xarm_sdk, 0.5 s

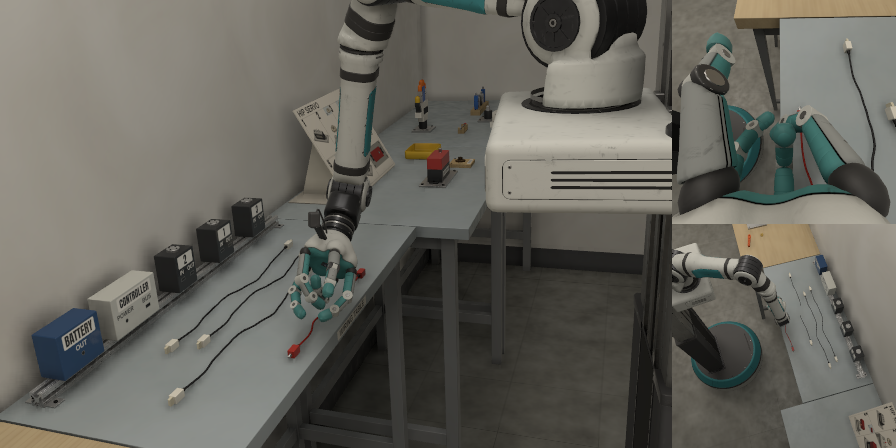R 474 -66 79, 9 82 -56, 53 -52 -67, 72, tips 0 -91 147, -13 4 123, 12 17 146, 12 -17 93, -20 -6 147. Base. Camera 111 969 610, 27 -90 -33, -96 -26 -7
arm.set_servo_cartesian([473.7, -65.8, 78.5, -130.1, -28.7, 15.5])
arm.set_gripper_position(389)
arm.move_thumb(0.0, -91.2, 146.5)
arm.move_index(-12.7, 4.2, 122.6)
arm.move_middle(11.9, 16.5, 146.4)
arm.move_ring(12.4, -16.7, 93.1)
arm.move_little(-19.9, -6.3, 147.1)
base.move(0.0, 0.0, 0.0)

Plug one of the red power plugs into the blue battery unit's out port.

arm.set_servo_cartesian([485.3, -64.4, 65.2, -130.1, -28.7, 15.5])
arm.set_gripper_position(391)
arm.move_index(-14.4, 4.8, 120.8)
arm.move_middle(12.3, 16.3, 147.2)
arm.move_ring(12.6, -16.7, 93.1)
arm.move_little(-18.8, -5.8, 147.1)
